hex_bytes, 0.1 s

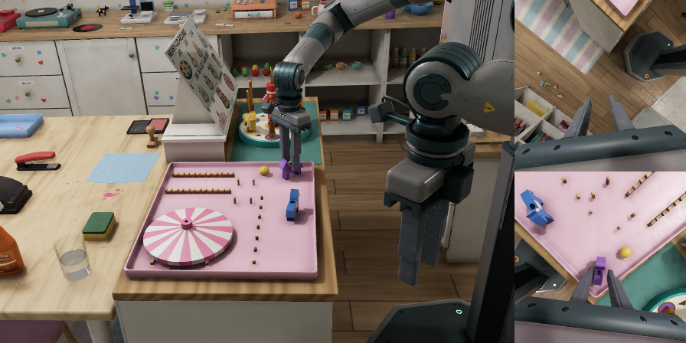R 59 754 1343, 0 100 0, -59 0 81, 34. L 192 475 550, 0 100 0, 71 0 71, 42. Base. Camera 1570, -3 50 86, 100 5 0

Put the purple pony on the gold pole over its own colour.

80080280A800800800BCB800800800800800800ACC800800800
